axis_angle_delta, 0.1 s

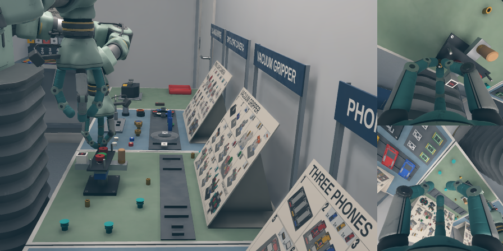R 355 -254 300, 0 1 -100, -23 97 1, 29, tips 0 -23 146, 20 11 146, -19 12 147. L 341 99 110, 0 1 -100, 88 -48 -1, 7, tips 0 10 146, 12 -6 146, -10 -6 146. Base. Camera 504 -1087 523, 8 96 -28, 100 -7 4

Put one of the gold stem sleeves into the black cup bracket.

right gripper: 2.9; thumb: 0.0 0.1 0.0; index: 0.0 0.0 0.0; middle: 0.1 0.0 0.0
left position: 0.0 0.0 -0.4; gripper: 0.0; thumb: 0.0 -0.6 -0.3; index: -1.0 0.5 -0.6; middle: 0.8 0.3 -0.4
base: 0.0 0.0 0.0
